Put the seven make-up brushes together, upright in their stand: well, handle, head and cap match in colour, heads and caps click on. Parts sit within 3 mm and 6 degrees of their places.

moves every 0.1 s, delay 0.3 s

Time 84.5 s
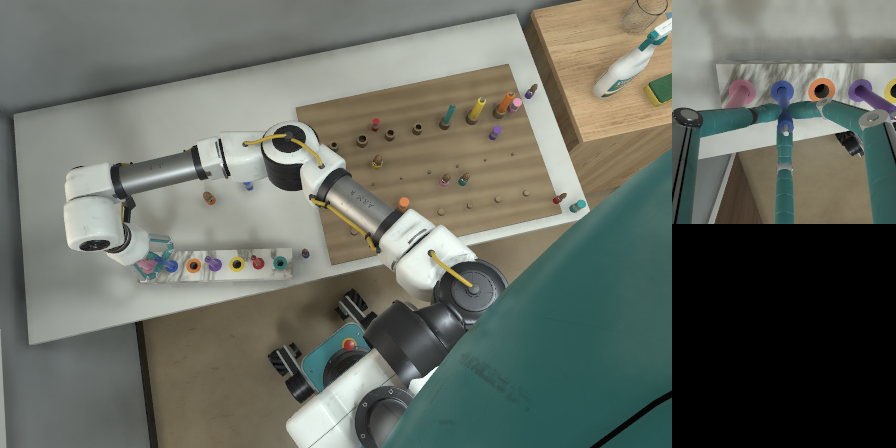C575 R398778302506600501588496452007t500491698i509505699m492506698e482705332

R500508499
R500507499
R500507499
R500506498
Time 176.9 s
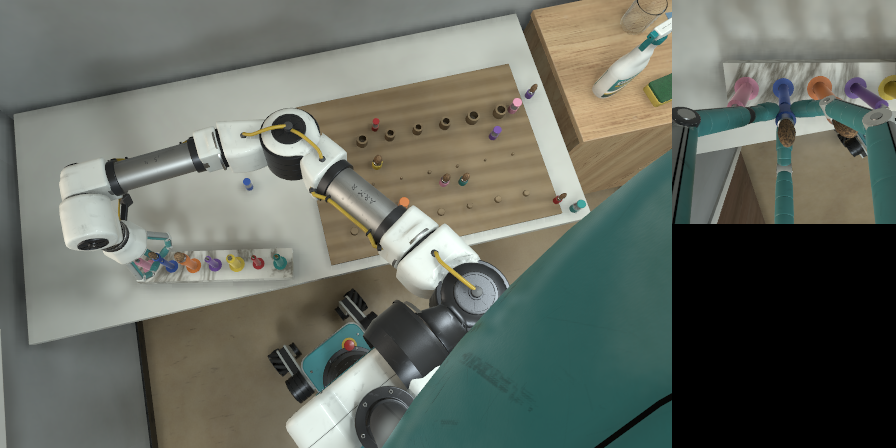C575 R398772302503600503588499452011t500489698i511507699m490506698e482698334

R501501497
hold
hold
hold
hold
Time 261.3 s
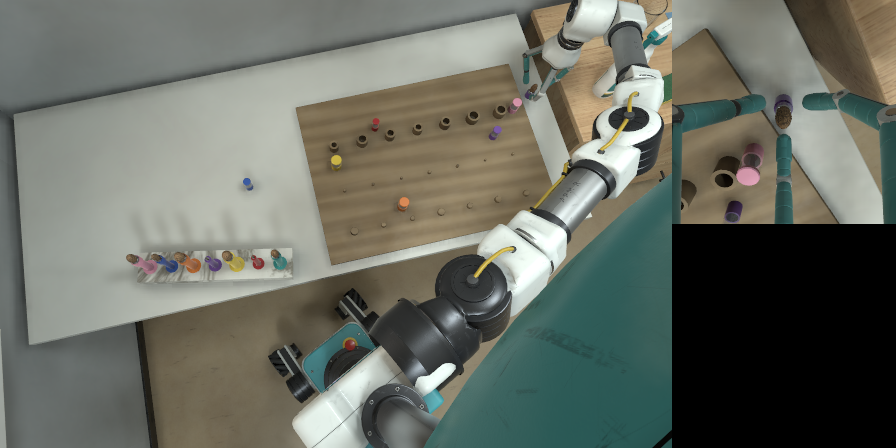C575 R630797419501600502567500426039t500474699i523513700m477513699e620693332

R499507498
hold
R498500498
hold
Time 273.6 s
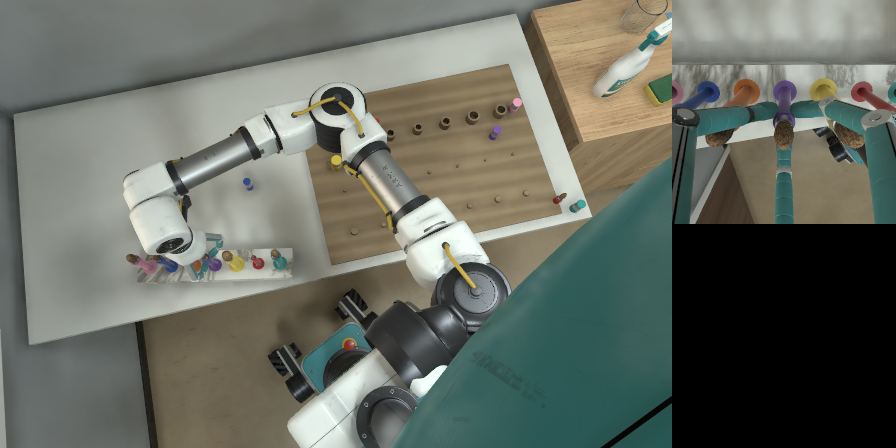C575 R424775303500600505588502452013t500488698i510507699m488507699e502702349

R500507499
R500508499t499510496i482493493m521490491
Rt499510496
Rt499511496i481493493m522489491
Rt499517494i474490489m530484486
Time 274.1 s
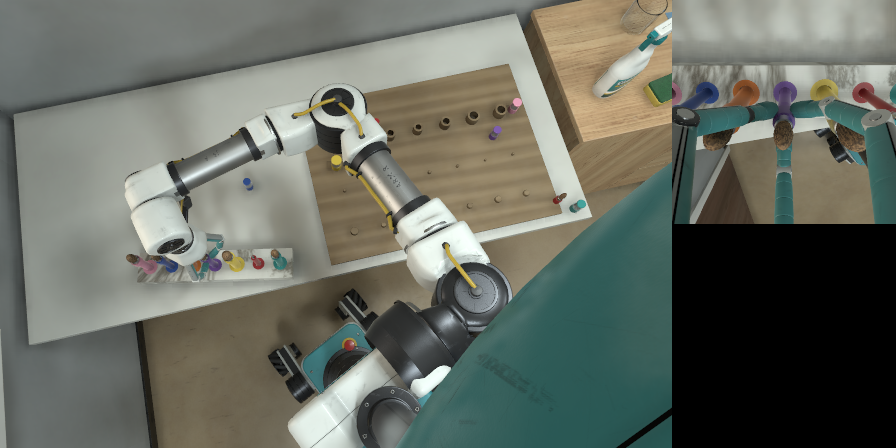C575 R424776303500600504588502452013t500488698i510507699m488507698e502702348

Rt499521492i469486485m535481482
Rt499522492i468486485m536480481
Rt499522492m534482483
Rt499522492i468486485m535482483
R500505499t499522492
R501503499t499521492
R501501499t499521492
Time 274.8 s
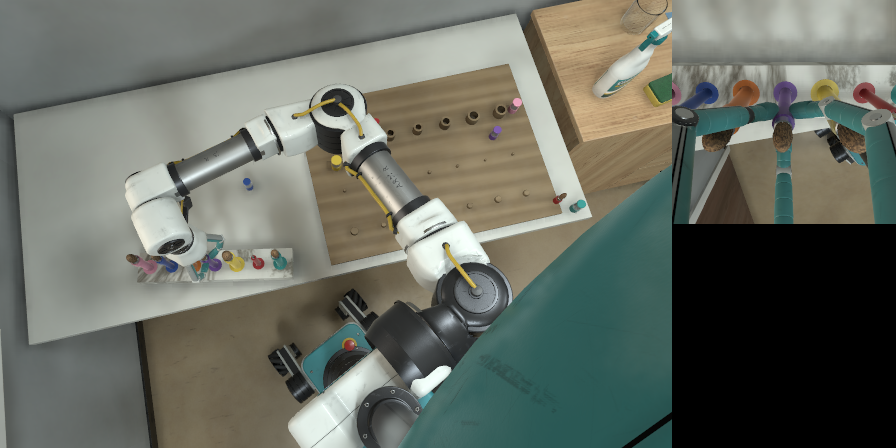C575 R424777303500600504588502452012t500489697i510506698m488507698e502703348

R501499499t499521492i469486485
R501497500t499521492m534482483
R500495500t499521492
R500494500t499520492i469486486
R500492499t499520492
R500492499t499520493i470487486
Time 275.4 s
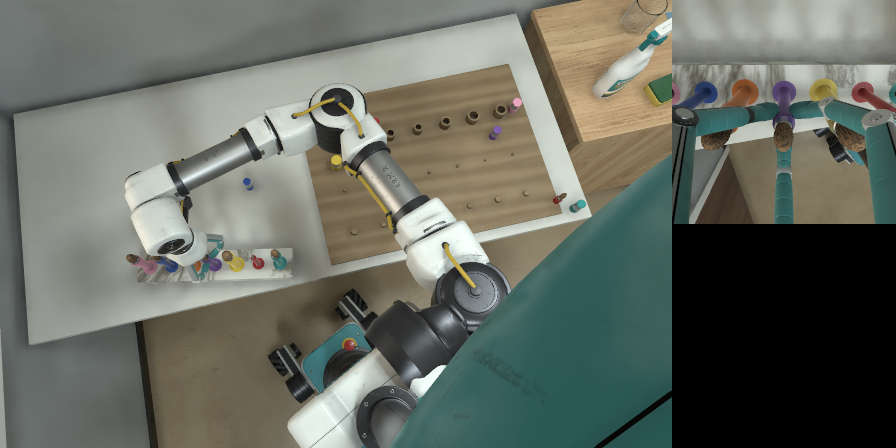C575 R425776303501600504588502452012t500489697i510506698m488507698e502702349

Rt499520493
Rt499520493
Rt499519493m533482484
R500499498t499519493i471488486m532483484
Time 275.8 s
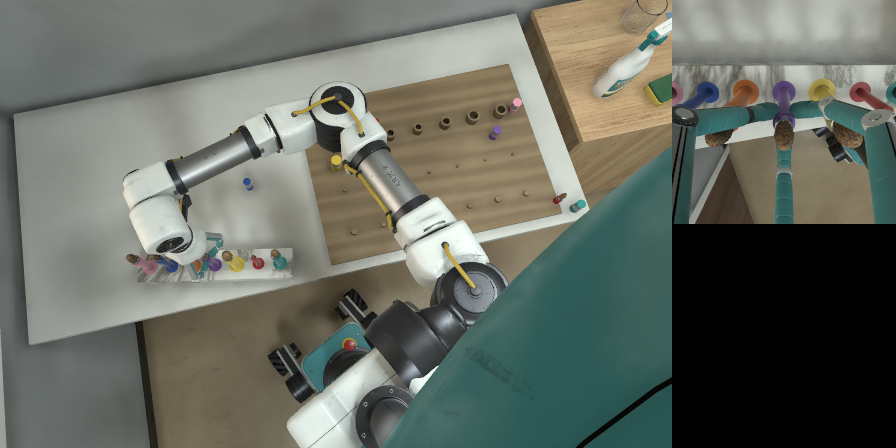C575 R424774303501600505588502452012t500489698i510506698m488507698e502701349

Rt499518493i472488487m532483485
Rt499518493m531483485
R500500498t498517494
R500502498t498517494i472489488
R500503498t498517494
R500504499t498517494i473489488m531484485
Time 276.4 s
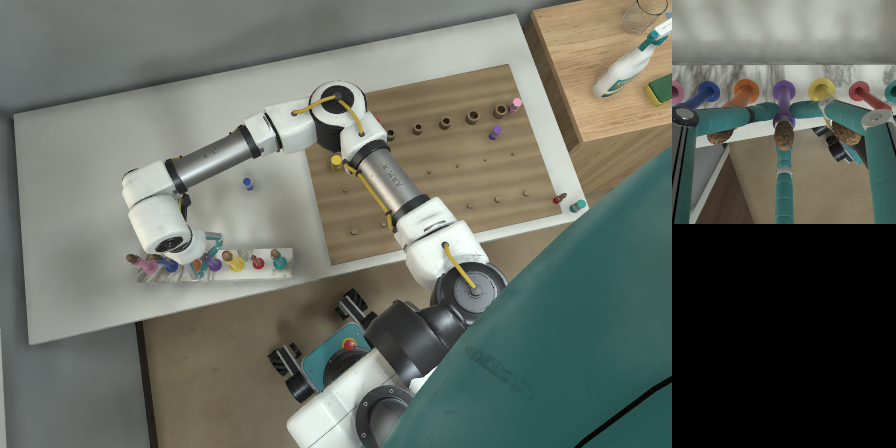C575 R424774303501600505588502452012t500488698i510506698m488507698e502701349

R500504499t498517494
R500504499t498517494
R500503498t498517494m530484486
R499503498t498517494
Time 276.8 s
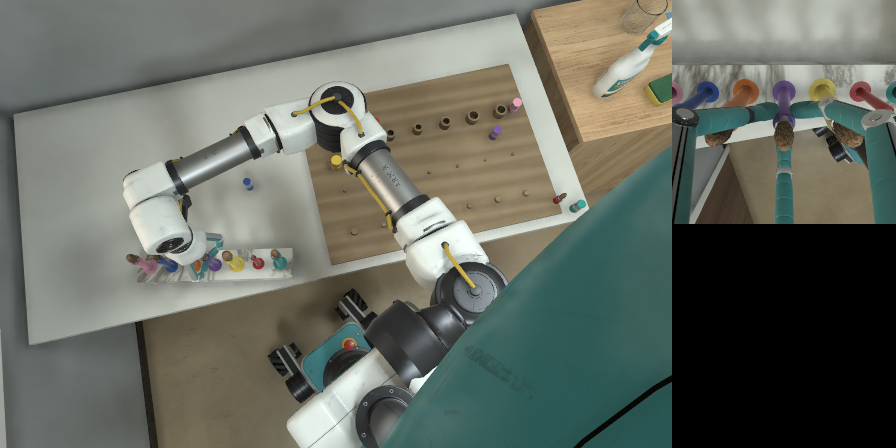C575 R425775303501600505588502452012t500489698i510507698m488507698e502702349

Rt498517494
Rt498516494
R500500499t498516494
Rt498516494
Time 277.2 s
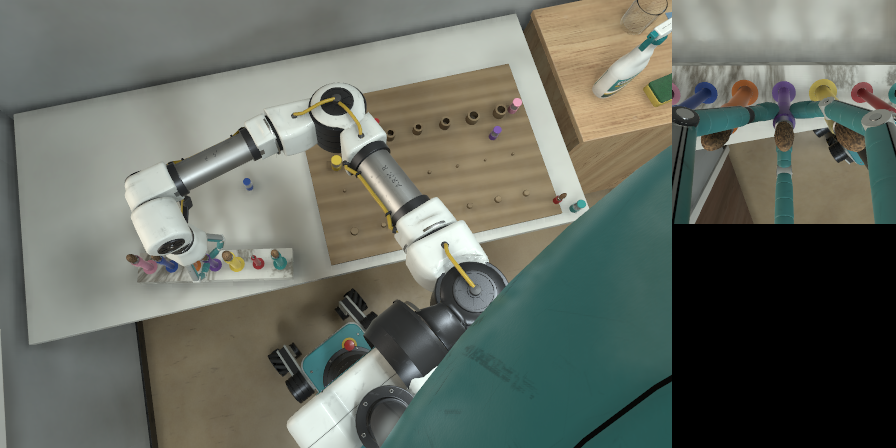C575 R424776303501600505588502452012t500489698i510507698m488507698e502702349

Rt498517494m531484485
Rt499513496i479492492m524487490
Rt500504499i493497498m508496498
Rt500499500i501500500m499500500
Rt500499500i501501500m499501500
Rt500498500i501501500m499501500
Rt500498500i501501500m499501500
Rt500494500i506504500m495502500
Rt500492501i508504500m493504500
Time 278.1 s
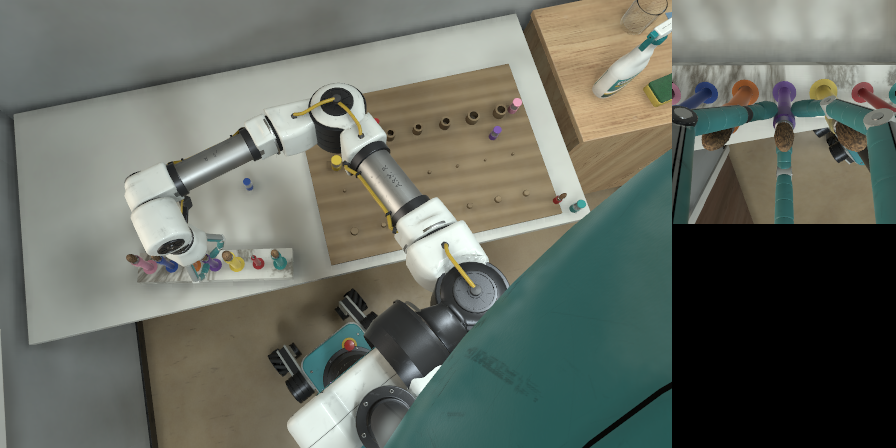C575 R424776303501600505588502452017t500486698i512508699m486509699e502702348

Rt500493501m495503500
Rt500496501
Rt500498500
R500496499
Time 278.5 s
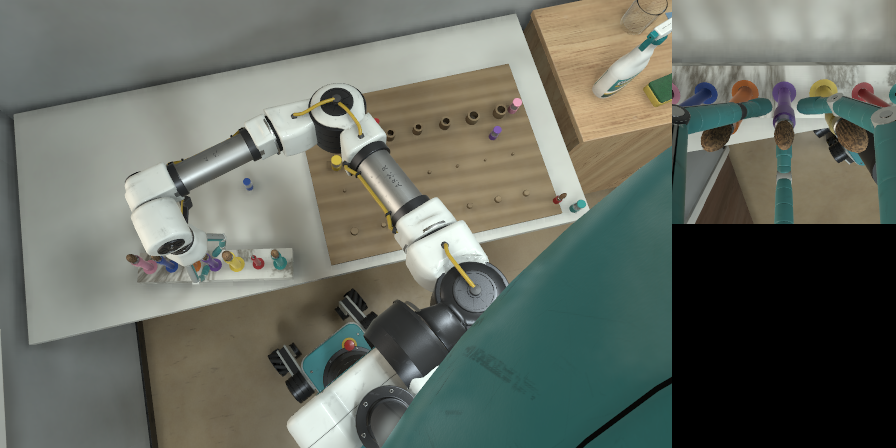C575 R424777303501600505588502452033t500478699i519512699m479512699e502702348

R500493499t500499500i501500500
R500490499m500500501
R500488499
R500486499
R501484498
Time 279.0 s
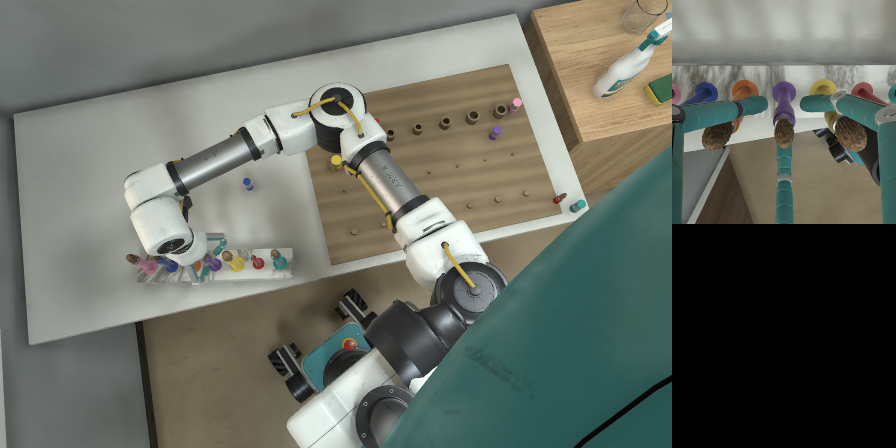C575 R424775303501600505588502452035t500476699i521512699m479512699e502701349

R501482498
R500481499
R499480499
R499481499
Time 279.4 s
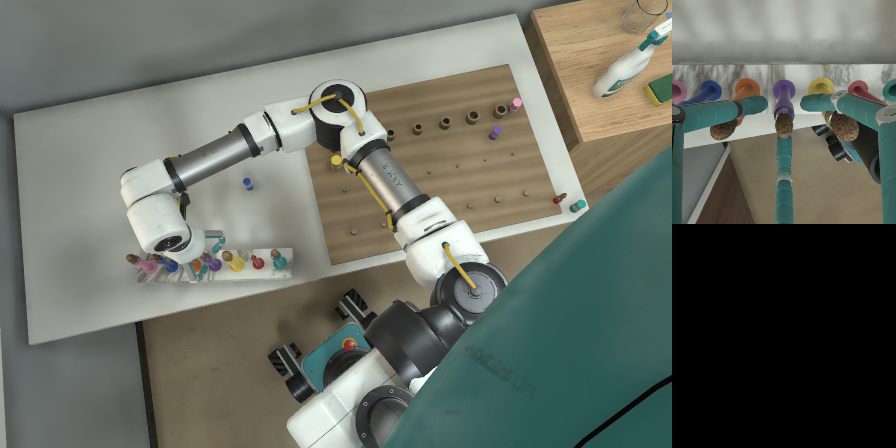C575 R425771303501600505588502452036t500476699i521512699m479512700e502699349

R500480498
R500481499
R500486498
R500493498
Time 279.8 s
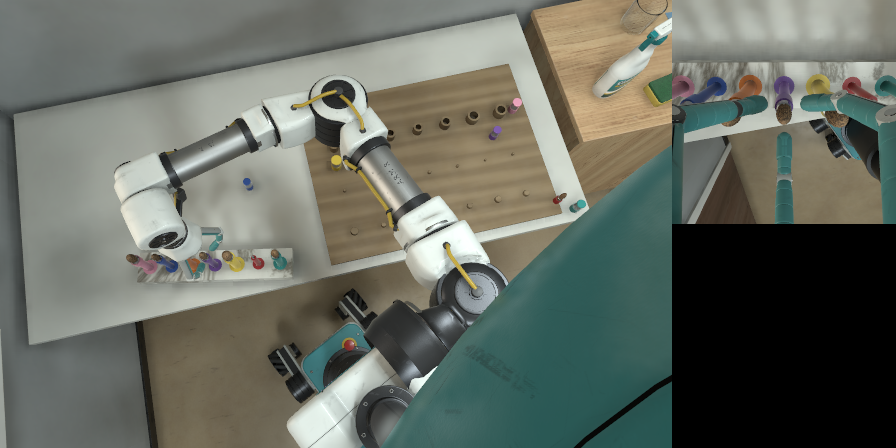C575 R424764303501600505588502452036t500476699i521512699m479512700e502696349

hold
hold
R502492500
R505486503
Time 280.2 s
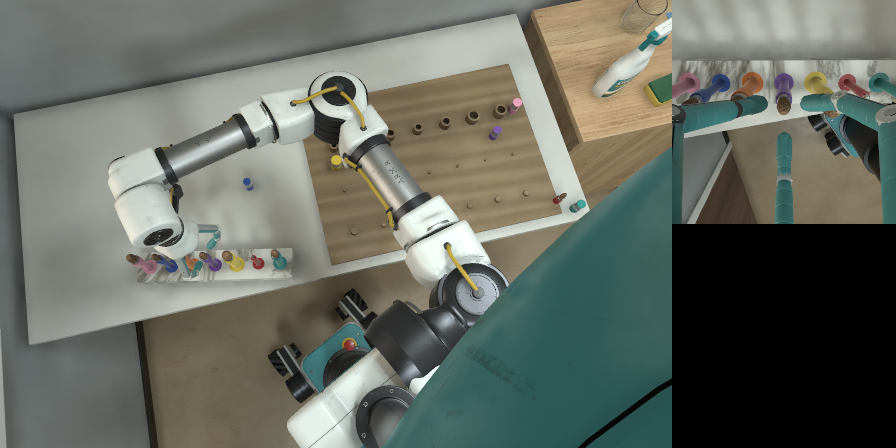C575 R425760303501600505588502452036t500476699i521512699m479512700e501694349

R514482509
R523483517
R535489526
R544494532
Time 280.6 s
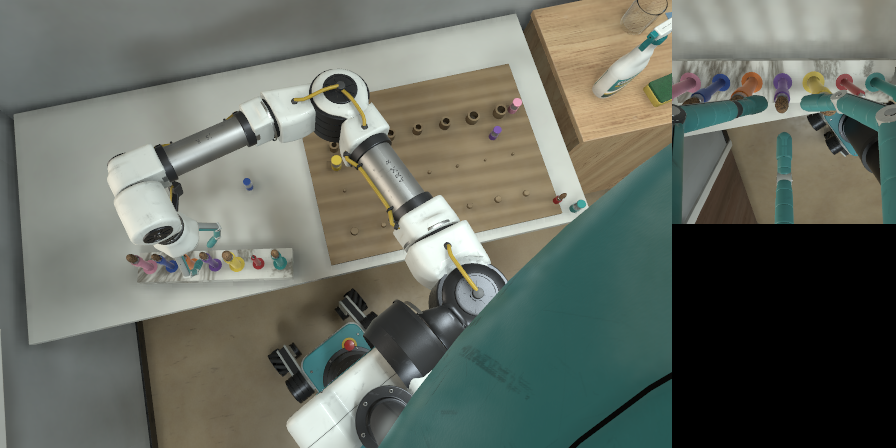C575 R426757304501600505588502452036t500476699i521512699m479512700e503692350

R550499536
R551500538
R551501538
R550502537
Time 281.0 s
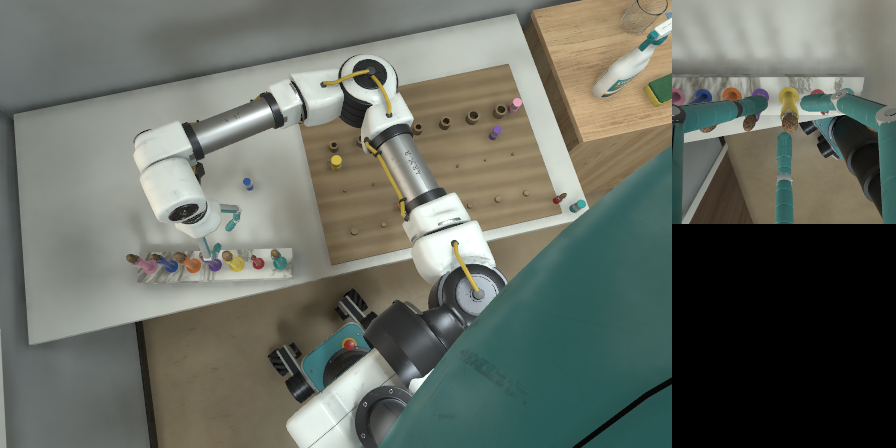C575 R440754314500600505588502452036t500476699i521512699m479512700e519691357

R550501537
R550501538e567498505
R549500538
R549501537
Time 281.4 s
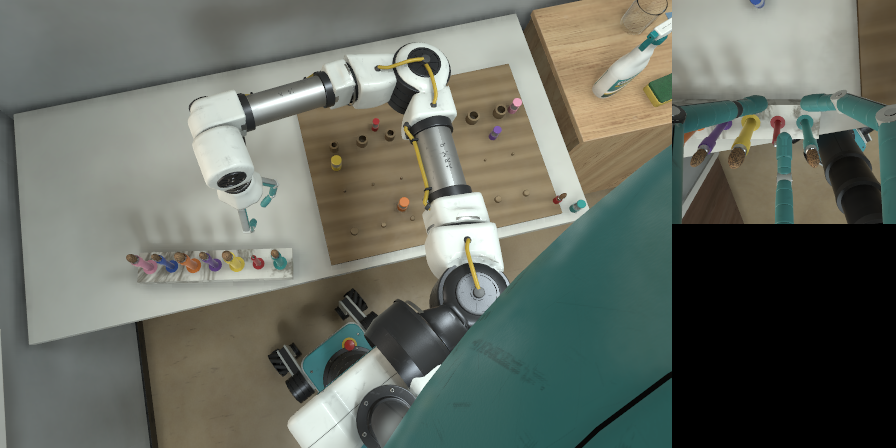C575 R458755327500600505588502452036t500476699i521512699m479512700e541692362

R550501536
R552500535
R554500533
R557501529500500499500
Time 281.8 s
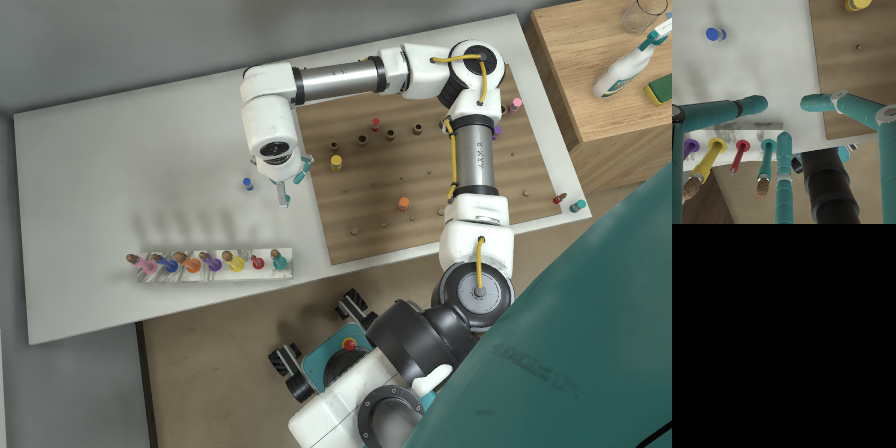C575 R475756340500600504588502452036t500476699i521512699m479512700e564692361

R558502524
R560502520
R560503516500500500500
R561504513
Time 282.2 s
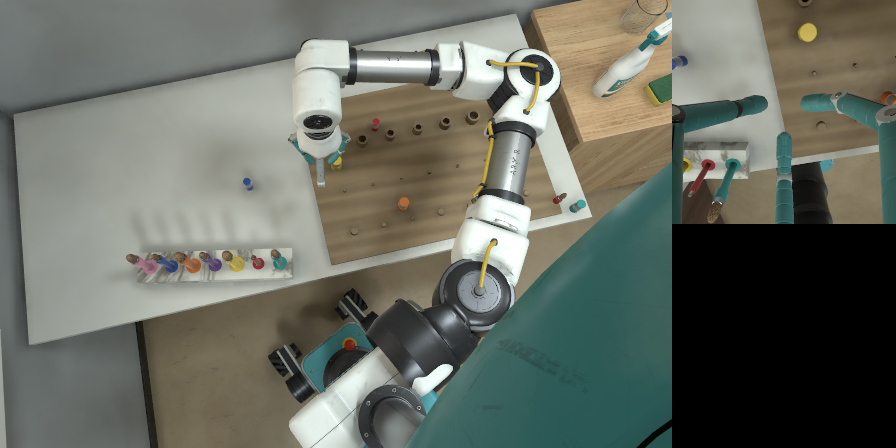C575 R495756351500600504588502452036t500476699i521512699m479512700e586691355

R562504511
R563503510
R563503510
R563504510
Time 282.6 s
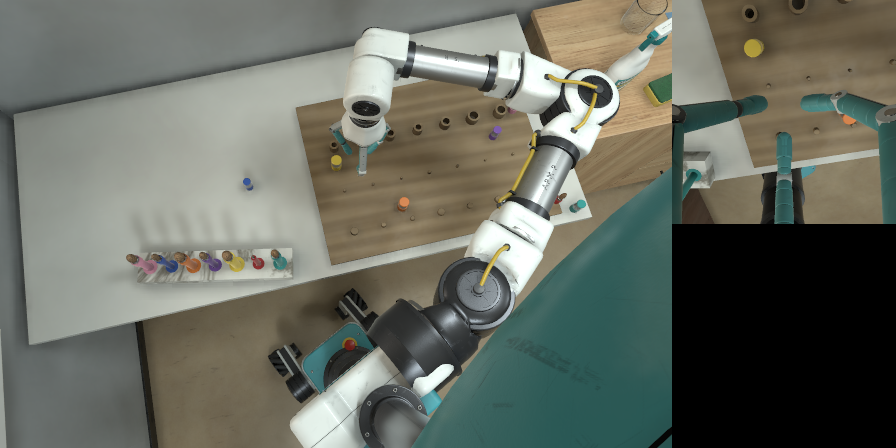C575 R516758356500600504588502452036t500476699i521512699m479512700e607690343

R562504510e545491450
R563503510499500499500
R562503509
R562502509e532492451
